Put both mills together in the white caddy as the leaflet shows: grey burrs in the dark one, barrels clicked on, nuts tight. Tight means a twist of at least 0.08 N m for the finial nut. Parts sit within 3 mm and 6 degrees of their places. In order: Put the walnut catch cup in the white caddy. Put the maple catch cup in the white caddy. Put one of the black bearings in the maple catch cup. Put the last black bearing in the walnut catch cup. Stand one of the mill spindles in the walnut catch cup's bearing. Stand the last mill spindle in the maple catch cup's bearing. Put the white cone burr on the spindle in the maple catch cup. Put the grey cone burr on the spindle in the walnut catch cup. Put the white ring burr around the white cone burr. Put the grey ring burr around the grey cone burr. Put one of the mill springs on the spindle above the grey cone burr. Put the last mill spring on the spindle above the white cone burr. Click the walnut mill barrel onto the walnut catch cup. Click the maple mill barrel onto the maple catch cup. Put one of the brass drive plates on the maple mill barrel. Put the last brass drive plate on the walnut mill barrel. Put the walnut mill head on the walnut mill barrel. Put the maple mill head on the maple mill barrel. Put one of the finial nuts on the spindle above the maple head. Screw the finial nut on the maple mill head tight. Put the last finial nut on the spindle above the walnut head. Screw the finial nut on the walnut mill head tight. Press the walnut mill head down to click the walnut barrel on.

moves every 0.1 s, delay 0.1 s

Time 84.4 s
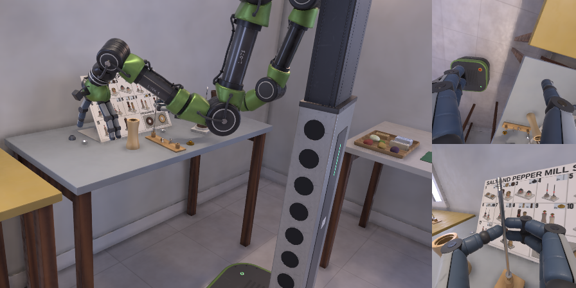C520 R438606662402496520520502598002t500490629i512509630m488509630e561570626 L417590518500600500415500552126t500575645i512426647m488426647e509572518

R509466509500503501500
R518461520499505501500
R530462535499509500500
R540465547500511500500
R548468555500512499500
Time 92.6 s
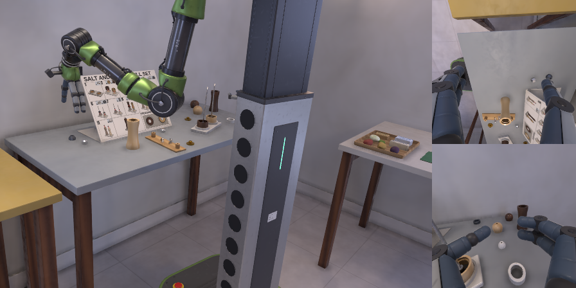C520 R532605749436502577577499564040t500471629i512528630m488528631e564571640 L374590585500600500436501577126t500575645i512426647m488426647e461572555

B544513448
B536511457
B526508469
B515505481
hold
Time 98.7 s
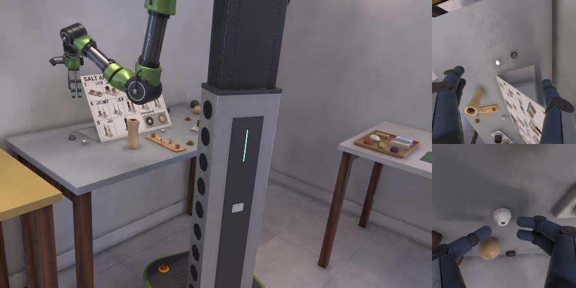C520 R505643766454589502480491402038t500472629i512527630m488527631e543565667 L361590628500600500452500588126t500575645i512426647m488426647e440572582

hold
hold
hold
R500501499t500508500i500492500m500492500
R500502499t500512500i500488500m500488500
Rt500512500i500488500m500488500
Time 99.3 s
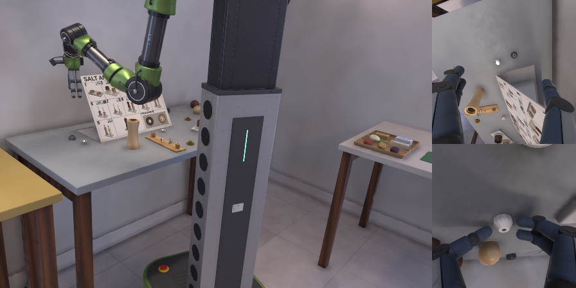C520 R505645766454589502480491402032t500476629i512524630m488524631e543564668 L361590628500600500452500588126t500575645i512426647m488426647e440572582

Rt500501500i500499500m500499500
Rt500501498i500499499m500501499
Rm500502499
Rt500506498i500495499m500497499
Rt500505499i500495499
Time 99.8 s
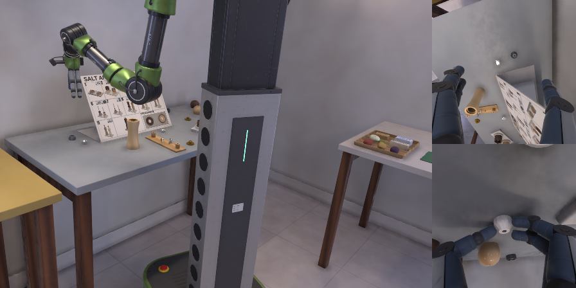C520 R505646766454589502480491402022t500480629i512520630m488518630e543564668 L361590628500600500452500588126t500575645i512426647m488426647e440572582

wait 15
R501498500
hold
R501497500
R500496499
R500494499
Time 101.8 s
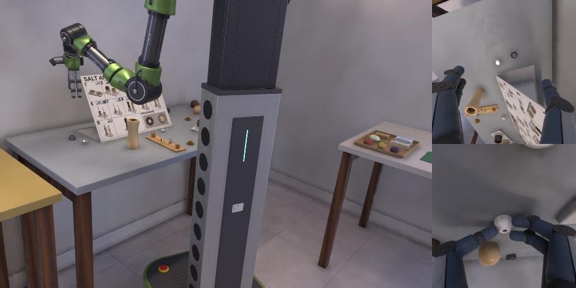C520 R505645766454589501480491402018t500482629i512520631m488515629e543564668 L360590628500600500452500588126t500575645i512426647m488426647e440572582

R500494499i500495498m500499500
R501492500
R501493499t500503499i500495498m500498500
R501494499i500498500
Rt500503499m500498500
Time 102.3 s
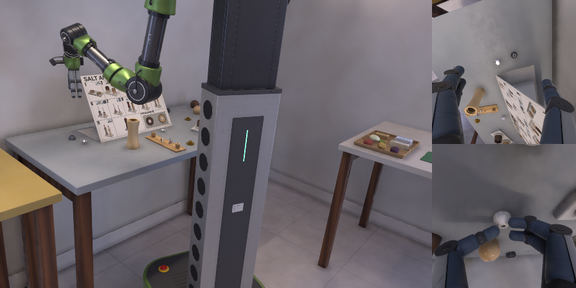C520 R505643766454589502480491402012t500485628i512514629m488514629e543565667 L360590628500600500452500588126t500575645i512426647m488426647e440572582

R501499499t500500502i500500502m500499501
Rt500501500i500499500m500499500
Rt500504499i500496499m500496499
Rt500508495i500494497m500494497
Rt500507497m500495498
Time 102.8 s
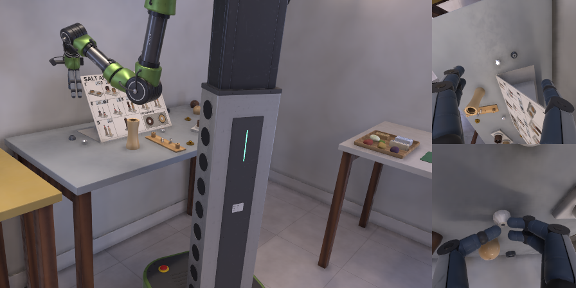C520 R505643766454589502480491402008t500488628i512513630m488512630e543565667 L361590628500600500452500588126t500575645i512426647m488426647e440572582

R500500499t500504499i500496499
Rt500498502i500501501m500501501
Rt500495502i500504502m500503501
Rt500494501i500506501m500505501
Rt500494501i500506501m500505501
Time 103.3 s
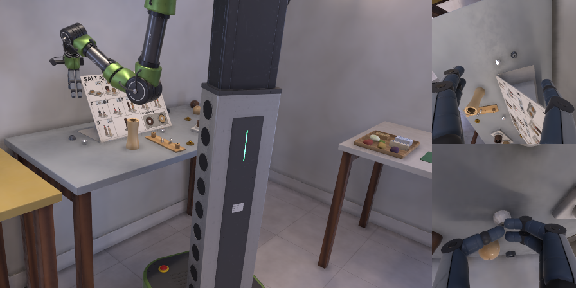C520 R505643766454589502480491402000t500492627i512509628m488508628e543565667 L361590628500600500452500588126t500575645i512426647m488426647e440572582

Rt500493501i500506500m500506500
Rt500487502i500510501m500511501
Rt500482502i500512501m500513501
Rt500480503m500511501
Rt500482503m500507501
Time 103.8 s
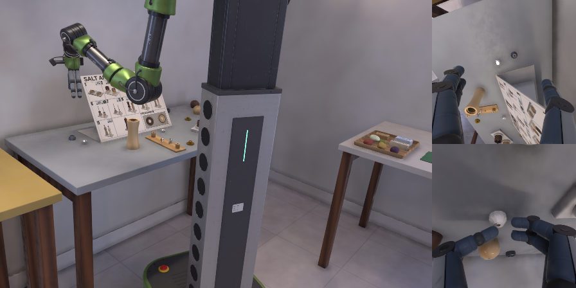C520 R505642766454589502480492402023t500481627i512521630m488520630e543565667 L360590628500600500452500588126t500575645i512426647m488426647e440572582

Rt500486503
R500504500501500500500t500489503
R499506500503500499500t500492503
R498507500504500499500t500500502
R499506499504500499500t500507500
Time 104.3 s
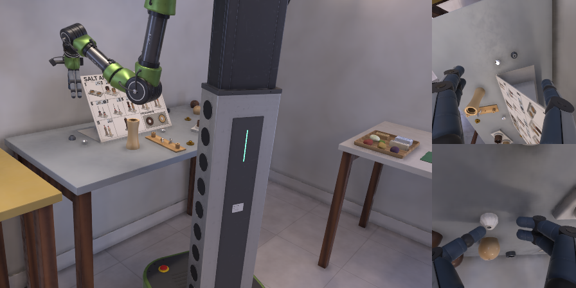C520 R505643766454589503480493402047t500462630i512527630m488526630e543565667 L360590628500600500452500588126t500575645i512426647m488426647e440572582

R500504499t500509499
R500503499t500508499
hold
hold
hold
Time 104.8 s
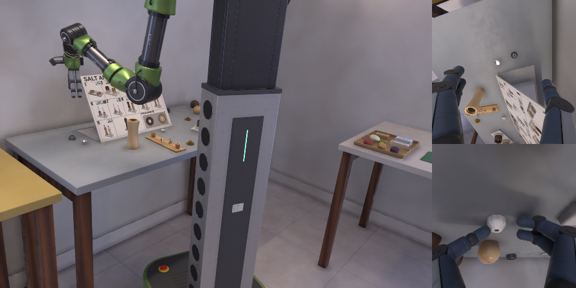C520 R505645766455589506480497402038t500471630i512527630m488527630e543565666 L361590628500600500452500588126t500575645i512426647m488426647e440572582

hold
R501498499
R501497500
R502497503499500501500
R502498506
R502499507499500501500t500499500
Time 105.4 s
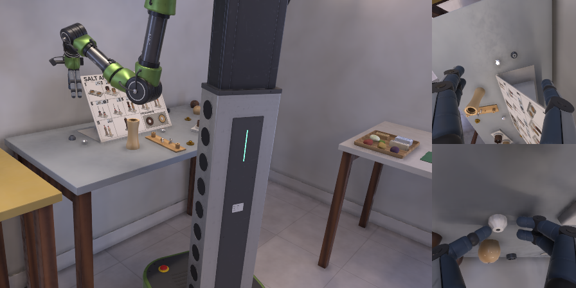C520 R505645767455589506480496402037t500472630i512527630m488527630e543565666 L361590628500600500452500588126t500575645i512426647m488426647e440572582

R502501505
hold
R501500501
hold
hold
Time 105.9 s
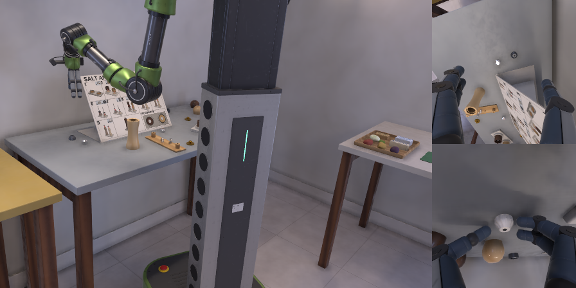C520 R505645769454589505480495402038t500472630i512527630m488527630e543564669 L361590628500600500452500588126t500575645i512426647m488426647e440572582

hold
R500499498t500509500i500492500m500492500
R500499497t500512500i500488500m500488500
Rt500512500i500488500m500488500
Rt500506500i500495500m500495500
R501499498t500503498i500498499m500498499
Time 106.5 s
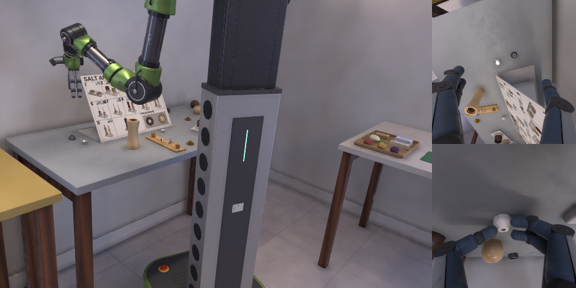C520 R505645768454589505480495402018t500482630i512517631m488516631e543564669 L361590628500600500452500588126t500575645i512426647m488426647e440572582

Rt500503497i500498498
Rt500506497i500494498m500497499
Ri500494498m500497499
Ri500493497m500497499
Rt500505498i500492497m500497499
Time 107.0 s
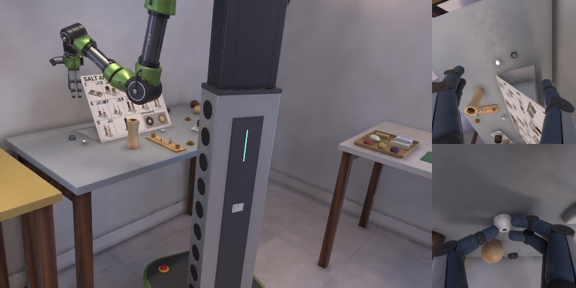C520 R505645768454589505480495402015t500484629i512519631m488513629e543564668 L361590628500600500452500588126t500575645i512426647m488426647e440572582

Rt500506497i500491496
Rm500498499
hold
Rt500508496i500490495m500498499
hold
R500499499t500509496i500489495m500498499
R500498499
Rt500510495i500487494m500498499
R500497500
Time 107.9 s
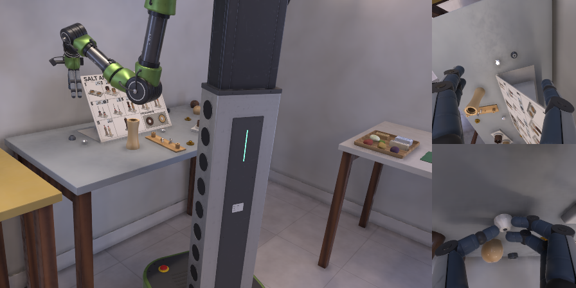C520 R505645768454589505480495402013t500485629i512519632m488509628e543564668 L361590628500600500452500588126t500575645i512426647m488426647e440572582

R500496500t500510494i500485492m500498499
R500495500
R501494499t500511494i500484491m500498499
R501493499
R501494499t500507497i500486493m500501501
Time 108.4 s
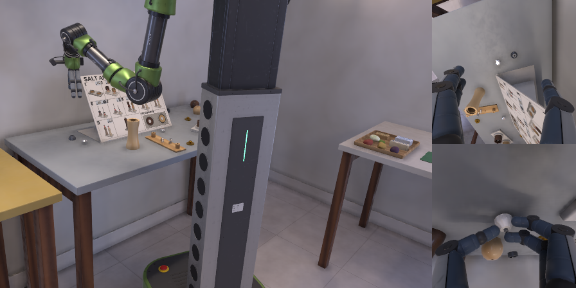C520 R505643768454589505480495402011t500485629i512519632m488507626e543564668 L360590628500600500452500588126t500575645i512426647m488426647e440572582

R501495499t500505498i500488493m500503502
hold
hold
hold
R500497500
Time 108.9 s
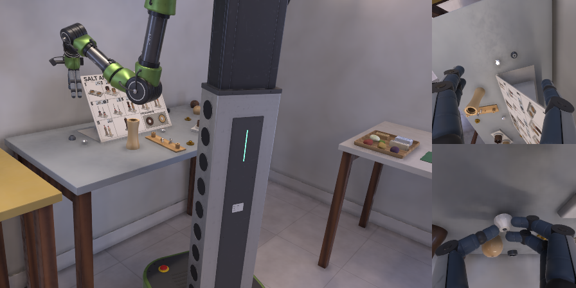C520 R505642768454589505480495402013t500484630i512519632m488509628e543565667 L361590628500600500452500588126t500575645i512426647m488426647e440572582

R500495500
R501493500
R501492499
R501492499
R500493499
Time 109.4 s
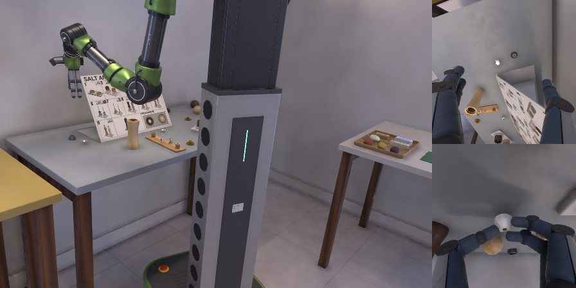C520 R505640768454589505480495402013t500484630i512519632m488509628e543565667 L361590628500600500452500588126t500575645i512426647m488426647e440572582

R500495499
R500497499
hold
hold
R501489499
R501477498
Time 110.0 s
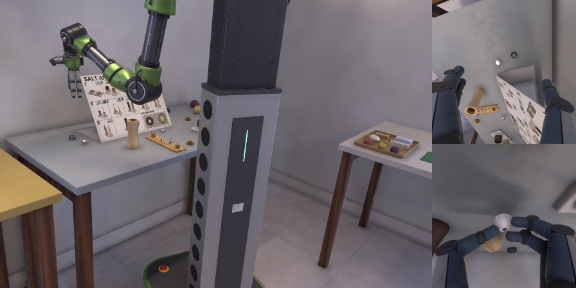C520 R505639768454589505480495402013t500484630i512519632m488509628e543565666 L361590628500600500452500588126t500575645i512426647m488426647e440572582

R501461494499500500500
R502449489
R504439483i500488493
R506433479t500508496i500487492m500499499
R506431476499500501500t500509495i500485492m500498499
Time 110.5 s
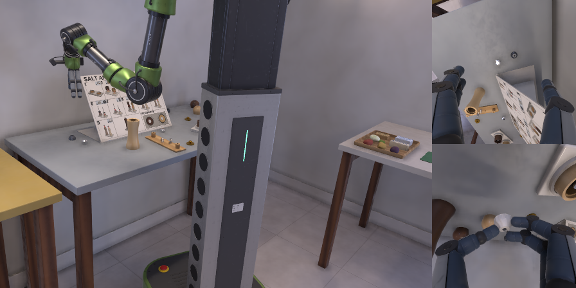C520 R506621765454589505480495402013t500484630i512519631m488509628e544567661 L361590628500600500452500588126t500575645i512426647m488426647e440572582

R506430473498500501500t500511494i500484491m500497498
R506432468t500512493m500496498
R506436462497500500500t500514492i500482490m500496498
R502443453
R496451445t500513493
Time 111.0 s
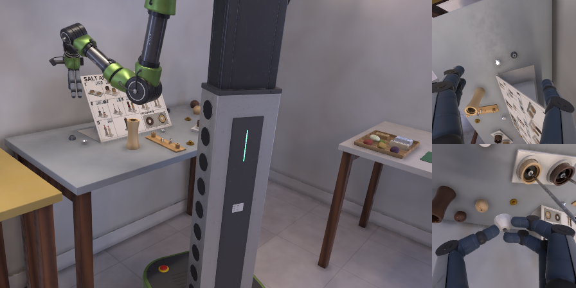C520 R508593752454589504479493402010t500485630i512519632m488505626e546570653 L361590628500600500452500588126t500575645i512426647m488426647e440572582

R490462440499499499500t500512493
R487474441t500511494i500482490m500501501
R488492454i500483490
R493507471
R497511486t500510495
